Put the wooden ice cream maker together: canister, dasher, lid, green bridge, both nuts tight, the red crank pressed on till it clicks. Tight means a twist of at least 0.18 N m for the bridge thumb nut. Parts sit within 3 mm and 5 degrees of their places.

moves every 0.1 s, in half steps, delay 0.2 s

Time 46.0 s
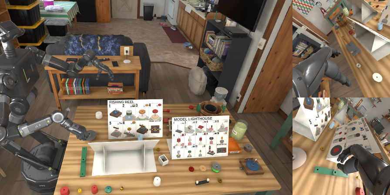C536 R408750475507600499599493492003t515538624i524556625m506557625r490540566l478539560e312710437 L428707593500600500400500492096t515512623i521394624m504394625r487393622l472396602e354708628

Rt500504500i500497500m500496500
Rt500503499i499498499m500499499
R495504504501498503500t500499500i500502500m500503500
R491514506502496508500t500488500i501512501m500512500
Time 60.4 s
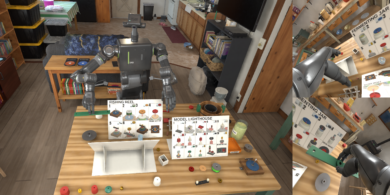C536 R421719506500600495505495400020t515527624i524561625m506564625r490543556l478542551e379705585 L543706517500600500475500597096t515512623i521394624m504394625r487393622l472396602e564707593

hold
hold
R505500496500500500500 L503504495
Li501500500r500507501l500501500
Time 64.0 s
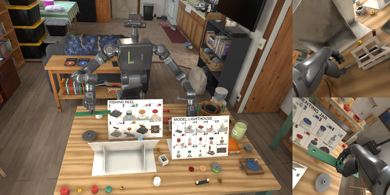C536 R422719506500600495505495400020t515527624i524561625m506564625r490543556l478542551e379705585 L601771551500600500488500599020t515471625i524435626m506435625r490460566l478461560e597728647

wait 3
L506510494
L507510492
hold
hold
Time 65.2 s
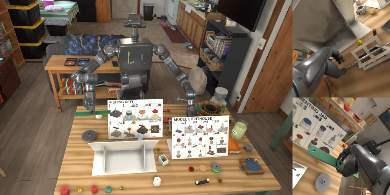C536 R422719506500600495505495400020t515527624i524561625m506564625r490543556l478542551e379705585 L601772550500600500488500599021t515471625i524435626m506435625r490460566l478461560e597728647

L505540503499496502500
L503530511498490503500
L502516520498484503500
L501510526499480506500
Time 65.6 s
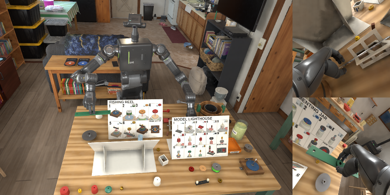C536 R422719506500600495505495400020t515527624i524561625m506564625r490543556l478542551e379705585 L602780551500600501490499599021t515471625i524435626m506435625r490460566l478461560e595730647

L499506529499476509500
L497504531496474514500
L496504530494474517500
L496506530495474520500
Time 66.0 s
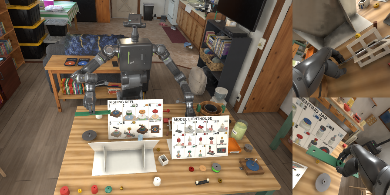C536 R422719507500600495505495400020t515527624i524561625m506564625r490543556l478542551e379705585 L601781556496600499478500597021t515471625i524435626m506435625r490460566l478461560e594732653

L495506527493474524500
L494506525490474524500
L493508524488476523500
L494508522487478525500
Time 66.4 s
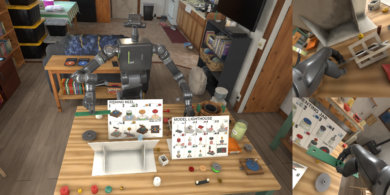C536 R422719506500600495505495400020t515527624i524561625m506564625r490543556l478542551e379705585 L599781562484598493461500592021t515471625i524435626m506435625r490460566l478461560e593734661

L494508522487478525500
L492508521484480526500
L490508520483480525500
L490508520483480525500
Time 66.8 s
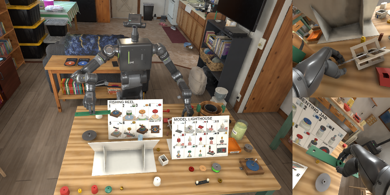C536 R422719506500600495505495400020t515527624i524561625m506564625r490543556l478542551e379705585 L597781567470594482448500585021t515471625i524435626m506435625r490460566l478461560e589737669

L491508518483482525500
L492508516481484524500
Rt501518495m500491496 L495510511483486520500
L499508506488488516500
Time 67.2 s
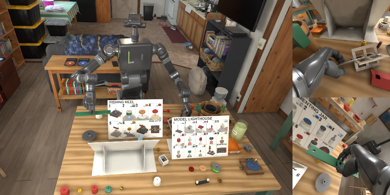C536 R422719507500600495505495400020t515527624i524561625m506564625r490543556l478542551e379705584 L594781570459585467437500578021t515471625i524435626m506435625r490460566l478461560e584739677

L503508499492492509500
L506506494
hold
L503506495
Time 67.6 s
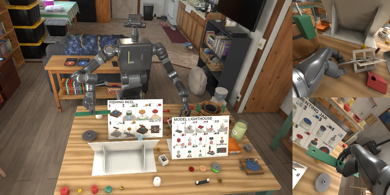C536 R422719507500600495505495400021t514527624i524561625m507564625r490543556l478542551e379705584 L593781572454577456431500573021t515471625i524435626m506435625r490460566l478461560e580740681

hold
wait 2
L505506496502506501500
L510506495502514501500
Rt503518495 L513508494500518500500
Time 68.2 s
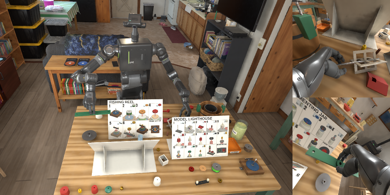C536 R422719506500600495505495400021t514527624i524561625m507564625r490543556l478542551e379705584 L593781571454577455431500572021t515471625i524435626m506435625r490460566l478461560e580740681

L513508494500516500500
L510506495500510500500
hold
L504506498
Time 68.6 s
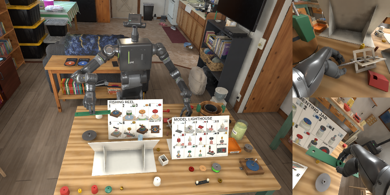C536 R422719506500600495505495400021t515527624i524561625m507564625r490543556l478542551e379705584 L594781571450577460438500579021t515471625i524435626m506435625r490460566l478461560e587736680

hold
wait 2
Lt500496500i500504500m500503500
Lt500494500i500506500m500505500
Lt500494500i500506500m500505500
